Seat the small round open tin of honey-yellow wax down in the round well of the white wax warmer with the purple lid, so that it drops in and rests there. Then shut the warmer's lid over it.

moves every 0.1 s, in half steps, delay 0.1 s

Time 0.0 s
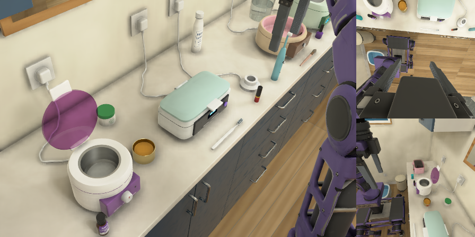C546 R557602404500600500565500576080e563581328

hold
R496506502
R487514502500500500494
R473530505
R459550506500500500494
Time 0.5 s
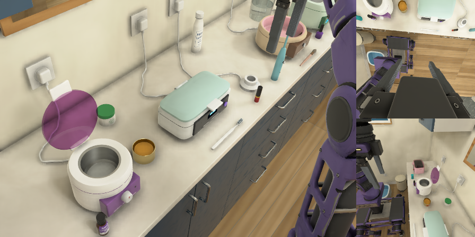C546 R555604405500600500565500576074e562581328

R445566509
R438572511500498500494
R434576512
R432578511500500500495
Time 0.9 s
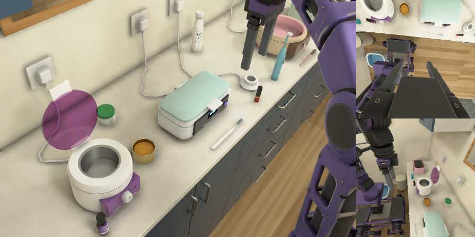C546 R543619407500600500564500577062e562581326

R432578511
R434578512501500501494
R434580512
R435578511501498501494
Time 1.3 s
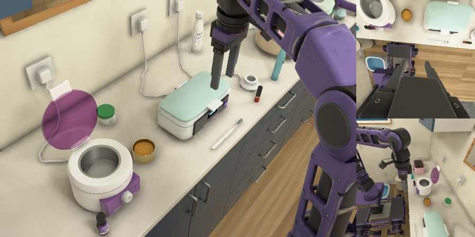C546 R528636410500600500564500577051e559581328

R434578512
R434578512500498500495
R434578512
R435578511499500501496
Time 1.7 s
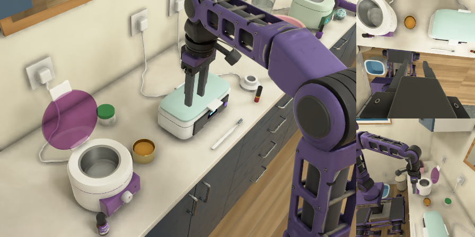C546 R511656413501600500563500577040e553583336

R435580511
R437582512501500501497
R438582511
R441582511
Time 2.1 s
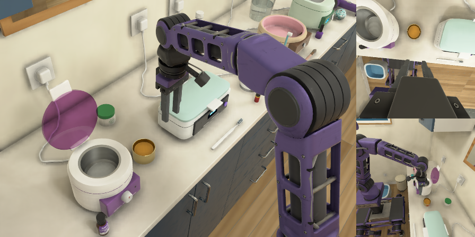C546 R499671415500600500563500577033e547586343

R441584511
R444586510500498500497
R445584509
R449582510501500501500
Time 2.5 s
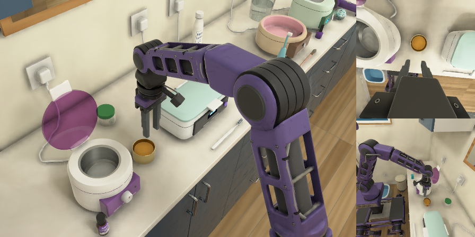C546 R485692417501600499563500578030e535595355

R458568507
R470552505
R480532504
R489518503
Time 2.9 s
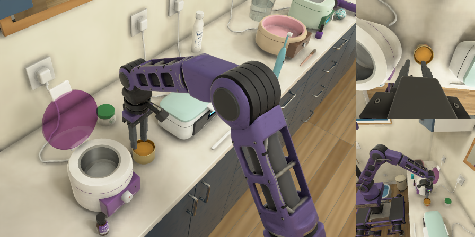C546 R478703418500600500563500578030e530600359

R496506502
hold
hold
R499512499500500500497
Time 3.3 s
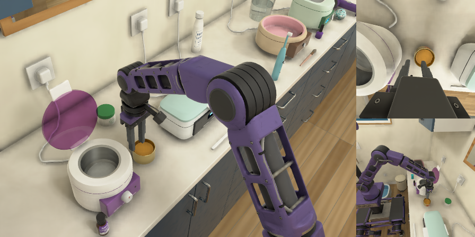C546 R477705419500600500563500578030e528601360

R496526499500500500494
R496538499
R499544499
R499538499
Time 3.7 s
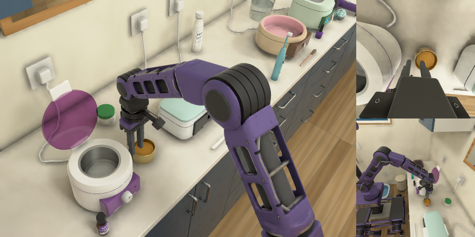C546 R476711418500600500563500578024e527603362

R500528500
R500514500
hold
hold
